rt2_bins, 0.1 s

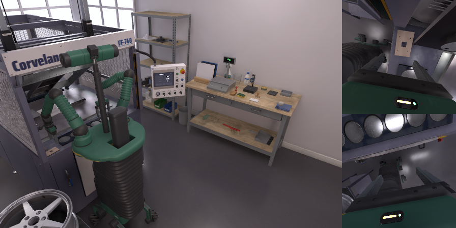R 330 -197 224, 0 0 -100, 0 -100 0, 110. L 466 250 108, -1 0 -100, 100 -3 -1, 94. Base. Camera -1284 859 1276, 53 -69 -50, -79 -61 0

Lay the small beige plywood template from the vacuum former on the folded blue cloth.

0 128 128 128 128 128 128 0 131 132 117 128 128 132 38 128 128 128
